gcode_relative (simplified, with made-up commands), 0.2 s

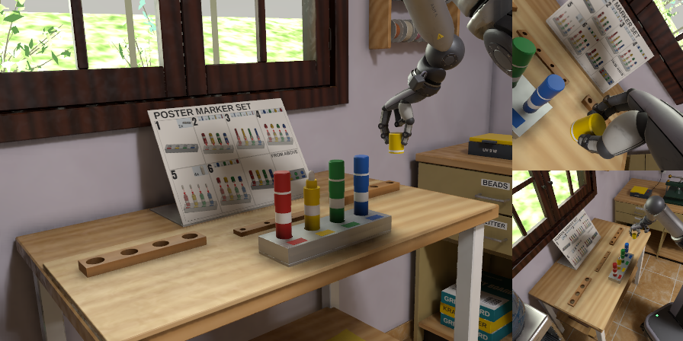R 150 -508 199, 0 0 -100, 59 -81 0, 22, tips 13 21 104, 21 56 105, 5 56 105, -8 36 47. Base. Camera 457 523 365, -1 -98 -21, -100 2 -4

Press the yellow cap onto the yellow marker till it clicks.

G91 G1 X29.3 Y15.0 Z13.4 A-0.1 B0.0 C1.4 S7.7
M100 (middle) -0.6 -0.9 -0.9
